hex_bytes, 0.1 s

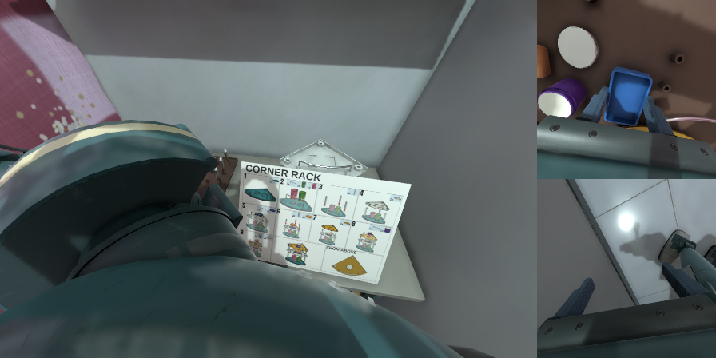R 236 940 -375, 3 100 -1, -94 3 34, 110. L -399 546 445, 0 100 0, -99 0 15, 56. Base. Head 52 46. Camera 1384, 0 72 70, 100 0 0

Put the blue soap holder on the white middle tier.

8008008008008008000007E27CD7178027FC81C83F800800800800800
